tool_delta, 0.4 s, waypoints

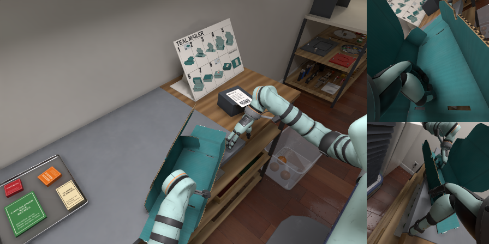R 219 691 622, 0 100 0, -86 0 -51, 81, tips 13 -10 103, 18 89 104, 4 89 105. L -11 727 428, 0 100 -1, 13 -1 -99, 3, tips 15 -29 89, 15 -51 89, 6 -37 59. Base. Camera 1575, 0 68 73, 100 0 0

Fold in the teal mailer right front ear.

R464528498501500484500t500501500i500499500m500500500 L500502507499500500502t500501501i500499502m500501500 B500500500
